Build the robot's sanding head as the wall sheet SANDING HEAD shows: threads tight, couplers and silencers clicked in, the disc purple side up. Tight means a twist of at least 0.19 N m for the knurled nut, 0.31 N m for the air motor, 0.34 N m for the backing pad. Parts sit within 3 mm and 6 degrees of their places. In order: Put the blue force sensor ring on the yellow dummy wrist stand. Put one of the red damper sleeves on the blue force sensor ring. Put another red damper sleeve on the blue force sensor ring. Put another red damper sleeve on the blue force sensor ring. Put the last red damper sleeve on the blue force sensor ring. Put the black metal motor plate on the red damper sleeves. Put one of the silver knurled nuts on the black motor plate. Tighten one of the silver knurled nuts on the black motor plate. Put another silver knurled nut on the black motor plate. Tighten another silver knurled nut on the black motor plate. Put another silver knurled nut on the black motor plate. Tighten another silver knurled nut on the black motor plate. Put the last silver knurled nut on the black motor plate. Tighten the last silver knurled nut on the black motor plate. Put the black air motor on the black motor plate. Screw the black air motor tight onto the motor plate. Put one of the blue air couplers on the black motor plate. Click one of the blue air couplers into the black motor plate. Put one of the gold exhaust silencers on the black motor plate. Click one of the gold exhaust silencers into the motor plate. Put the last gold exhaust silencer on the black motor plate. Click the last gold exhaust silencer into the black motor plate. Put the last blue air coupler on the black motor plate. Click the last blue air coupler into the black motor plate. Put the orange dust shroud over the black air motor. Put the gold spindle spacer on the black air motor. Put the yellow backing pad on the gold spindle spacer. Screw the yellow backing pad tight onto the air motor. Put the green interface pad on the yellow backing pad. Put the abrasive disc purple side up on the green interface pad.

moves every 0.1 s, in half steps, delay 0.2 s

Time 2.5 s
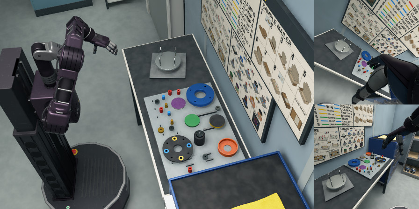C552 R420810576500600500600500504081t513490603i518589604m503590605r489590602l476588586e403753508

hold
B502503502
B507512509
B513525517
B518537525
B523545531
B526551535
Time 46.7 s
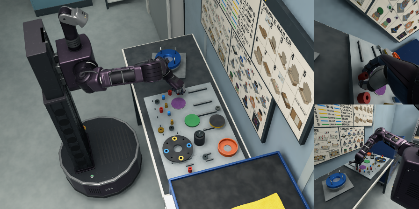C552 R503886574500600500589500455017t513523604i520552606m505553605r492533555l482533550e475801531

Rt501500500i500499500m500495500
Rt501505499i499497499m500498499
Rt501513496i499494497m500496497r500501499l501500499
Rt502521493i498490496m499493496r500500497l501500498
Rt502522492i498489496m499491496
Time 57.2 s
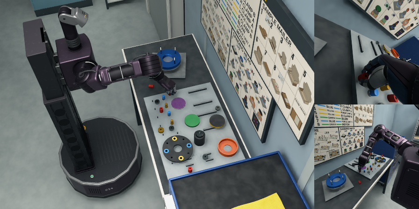C552 R493886573500600501590501456012t512525605i520551606m505550605r492535550l482534545e474795536

R498494500
R498494502i499495498l500500499
hold
Rm500497498
Rt501508498r500500499
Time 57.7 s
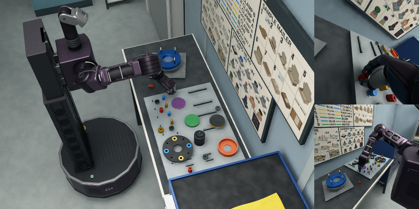C552 R493884573500600501590501456012t512526604i520551605m505550605r491536549l482534545e474794535

hold
Rm500497499l500501500
hold
hold
R498494502
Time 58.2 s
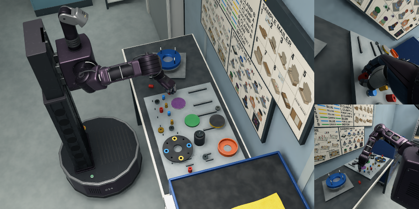C552 R492884573500600501590501456012t512526604i520551605m505549605r491535548l481534544e474794535

R498488502
R498482504
R497476508
R499470516500498500500
R500468522498496500500
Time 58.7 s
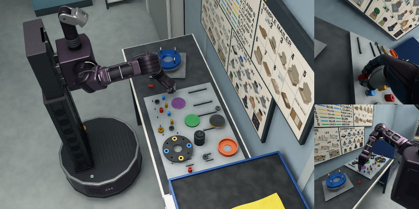C552 R492882574500600501590501456012t512526604i520551605m505549605r491536548l481535544e473792535

R500470526498492500500
R499472532500490500500e491478515
R501476534500488500500
R503476536500488500500
R501478536500488500500
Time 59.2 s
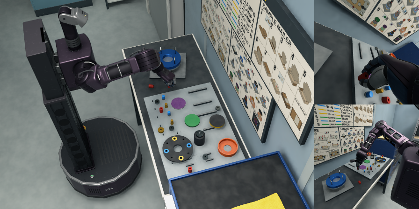C552 R493875580499600500592501461012t512526604i520551605m505549605r491536548l481535544e471787538

R501478536500488500500
R501480532500490498500
R502482528502492498500
R500486522500492500500
R499490518500494500500
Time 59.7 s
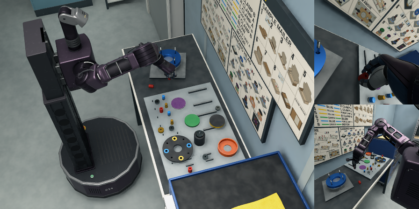C552 R494869588500600500595500470012t512526604i520551605m505549605r491536548l481535544e470785542

R499492514500496500500
R499496510
Rt500508498i500496499
hold
hold
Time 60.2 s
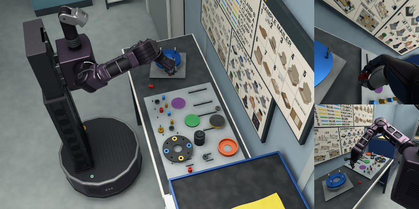C552 R494868592500600500597500474012t512526604i520551605m505549605r491536548l481535544e469784543

R500496506500498500500
R501492512500494500500
R502486524500490500500
R505482537500486500500
R508476545500484500500
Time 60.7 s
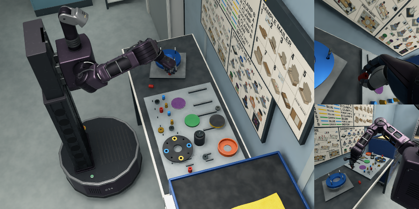C552 R494867593499600500597501477012t512526604i521551605m505550605r491536548l481535544e469784544

R510472551500480500500
R510472551500480498500
R510474553500480498500
R510480555500480500500
R509486557502482500500e508520519
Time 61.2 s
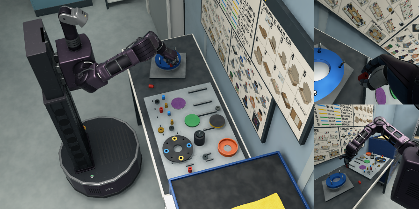C552 R497861603499600500600501490012t512526604i521551605m505550605r491536548l481535544e468783548

R509494557502484500500e510526523
R509498557502484500500
R507502559502484500500
R507502559504486500500
R507502559504486500500t502508498
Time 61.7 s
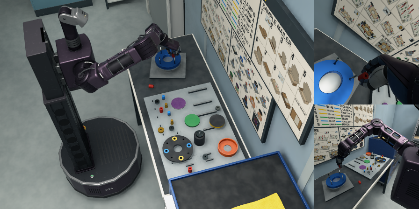C552 R500858619499600500600501507012t512526604i521551605m505550605r491536548l481535544e470788556

R507502557502486498500
R506502553502490498500
R502502546502494500500
R501504536
R502504528
